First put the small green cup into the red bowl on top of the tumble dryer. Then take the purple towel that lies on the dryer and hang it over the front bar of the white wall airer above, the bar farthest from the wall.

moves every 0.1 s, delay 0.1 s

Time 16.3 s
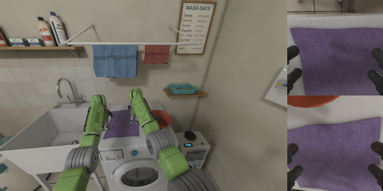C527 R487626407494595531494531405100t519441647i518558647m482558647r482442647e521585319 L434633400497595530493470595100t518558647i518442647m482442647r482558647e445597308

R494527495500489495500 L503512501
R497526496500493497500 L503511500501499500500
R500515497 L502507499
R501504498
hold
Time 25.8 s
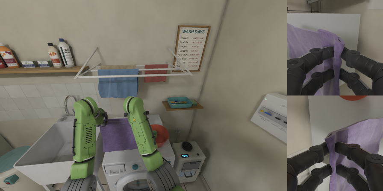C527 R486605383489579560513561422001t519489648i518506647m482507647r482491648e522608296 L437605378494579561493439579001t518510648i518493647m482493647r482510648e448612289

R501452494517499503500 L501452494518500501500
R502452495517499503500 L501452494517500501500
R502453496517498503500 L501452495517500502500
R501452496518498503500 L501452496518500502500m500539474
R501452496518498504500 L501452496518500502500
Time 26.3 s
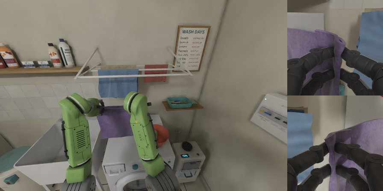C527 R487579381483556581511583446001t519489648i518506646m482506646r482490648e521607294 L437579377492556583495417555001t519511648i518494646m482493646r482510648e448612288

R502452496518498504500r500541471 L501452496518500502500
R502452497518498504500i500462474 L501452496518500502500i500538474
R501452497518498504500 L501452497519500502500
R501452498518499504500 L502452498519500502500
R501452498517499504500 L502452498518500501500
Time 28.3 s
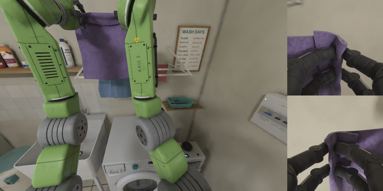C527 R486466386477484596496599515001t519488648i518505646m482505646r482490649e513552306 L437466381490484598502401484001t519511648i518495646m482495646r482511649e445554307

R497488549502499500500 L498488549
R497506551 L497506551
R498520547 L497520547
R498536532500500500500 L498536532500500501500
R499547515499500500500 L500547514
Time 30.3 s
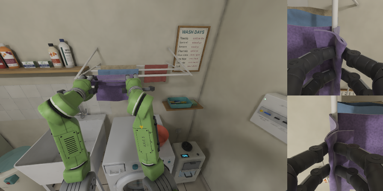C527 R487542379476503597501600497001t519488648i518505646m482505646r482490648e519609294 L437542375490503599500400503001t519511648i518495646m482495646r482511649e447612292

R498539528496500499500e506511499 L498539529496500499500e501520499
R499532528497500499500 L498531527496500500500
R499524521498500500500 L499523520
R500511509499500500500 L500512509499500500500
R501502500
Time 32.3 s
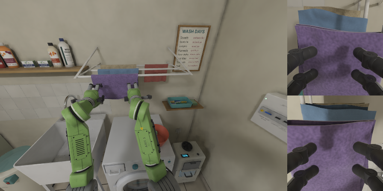C527 R485559392476509597502600491049t519467647i518533647m482533646r482467646e524616293 L436559388490509599499400509048t519532647i518467646m482467647r482533647e447621289

hold
R501500496499500500500 L501500496
R502502489498500500500 L502501489498500500500
R503504482496500500500 L502503482495500500500
R503505475494500500500 L503504474494500499500
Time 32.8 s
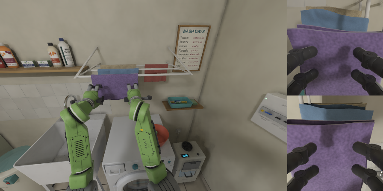C527 R486560389476511596502599489049t519467647i518532647m482532646r482467646e524616292 L436560385490511599499401511048t519532647i518467646m482468647r482533647e447621288

R504505470492500499500 L504506470492500499500
R504506467491500499500 L504506467491500500500
R504507468491500499500 L504506468491500500500
R503507472492500499500 L503506472492500499500
R502505479494500499500 L503505479494500499500
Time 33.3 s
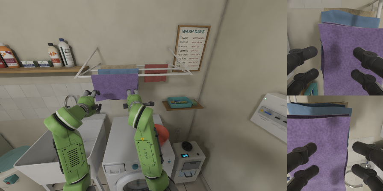C527 R487564374476525594504597475049t519467647i518532647m482532646r482467646e524616286 L438564369491525596498403525048t519532647i518468646m482468647r482532647e448621284

R502502489
R501500497498500500500
L501500500499500500500
hold
L501499498
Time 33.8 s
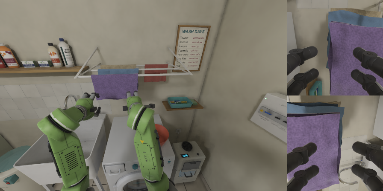C527 R488565370476529593504596471049t519467647i518532647m482532646r482467646e523616284 L438565365491529595497404529048t519532647i518468646m482468647r482532647e448620282

hold
hold
hold
hold
hold
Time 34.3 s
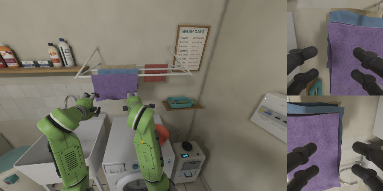C527 R488565370476529593504596471049t519467647i518532647m482532646r482467646e523616284 L438565365491529595497404529048t519532647i518468646m482468647r482532647e448620282

hold
hold
hold
hold
hold
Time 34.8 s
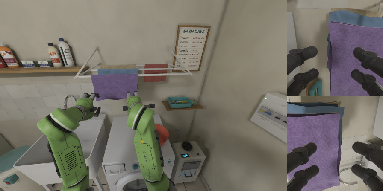C527 R488565370476529593504596471049t519467647i518532647m482532646r482467646e523616284 L438565365491529595497404529048t519532647i518468646m482468647r482532647e448620282

hold
hold
hold
hold
hold
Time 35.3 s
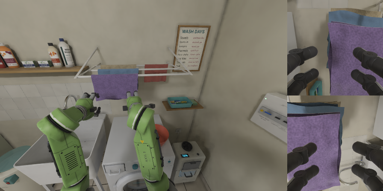C527 R488565370476529593504596471049t519467647i518532647m482532646r482467646e523616284 L438565365491529595497404529048t519532647i518468646m482468647r482532647e448620282

done
